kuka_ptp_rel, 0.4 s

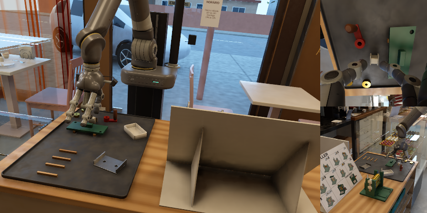R joints 12 19 -4 122 -10 45 -22, 485 -113 56, 0 0 -100, 99 -10 0, 27, tips 0 -26 176, 30 121 160, 0 24 177, -30 124 158. Torso joints 755. Base. Camera 1291 245 464, -91 -10 -39, -14 99 9

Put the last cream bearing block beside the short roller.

PTP_REL {A1 0.41, A2 2.52, A3 0.34, A4 0.17, A5 1.16, A6 -2.90, A7 0.03}
GRIP(28.4)
SET_thumb({thumb_x 0.0, thumb_y -0.3, thumb_z -0.5})
SET_index({index_x 0.0, index_y 1.9, index_z -2.0})
SET_middle({middle_x 0.0, middle_y 0.1, middle_z 0.0})
SET_ring({ring_x 0.0, ring_y 0.7, ring_z 0.2})
